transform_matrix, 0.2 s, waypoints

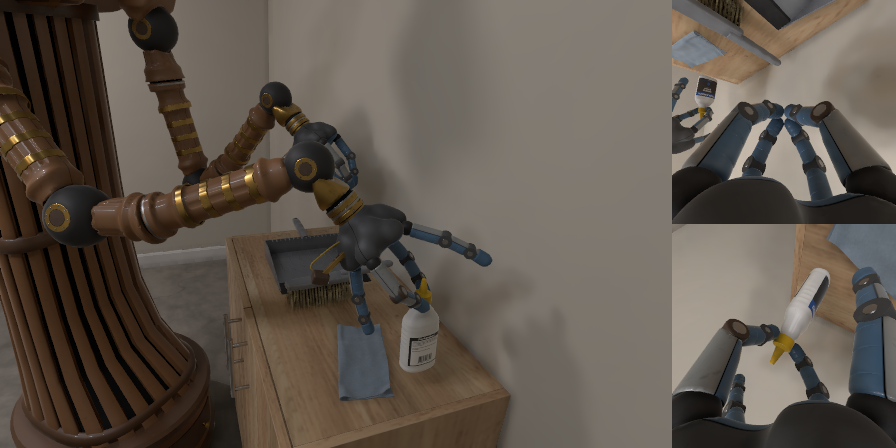R 974 -79 186, 71 12 -70, -18 98 0, 24, tips 0 -23 178, 120 0 176, 1 22 179, -119 0 176. L 697 238 249, 74 1 -67, -49 70 -53, 9, tips 0 14 179, 14 0 179, 0 -14 179, -14 0 179. Camera 1070 -666 552, -37 84 -39, 91 42 5
right matrix: -0.686 -0.176 0.706 0.974 -0.125 0.984 0.124 -0.079 -0.717 -0.003 -0.698 0.186; gripper: 0.024; thumb: 0.000 -0.023 0.178; index: 0.120 0.000 0.176; middle: 0.001 0.022 0.179; ring: -0.119 0.000 0.176
left matrix: -0.460 -0.488 0.742 0.697 -0.719 0.695 0.012 0.238 -0.522 -0.528 -0.671 0.249; gripper: 0.009; thumb: 0.000 0.014 0.179; index: 0.014 0.000 0.179; middle: 0.000 -0.014 0.179; ring: -0.014 0.000 0.179

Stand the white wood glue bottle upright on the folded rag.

right matrix: -0.685 -0.194 0.703 0.933 -0.137 0.981 0.137 -0.073 -0.716 -0.003 -0.698 0.188; gripper: 0.010; thumb: 0.000 -0.015 0.175; index: 0.120 0.000 0.175; middle: 0.000 0.011 0.173; ring: -0.117 0.000 0.177
left matrix: -0.460 -0.488 0.742 0.697 -0.719 0.695 0.012 0.238 -0.522 -0.527 -0.671 0.249; gripper: 0.008; thumb: 0.000 0.015 0.179; index: 0.014 0.001 0.179
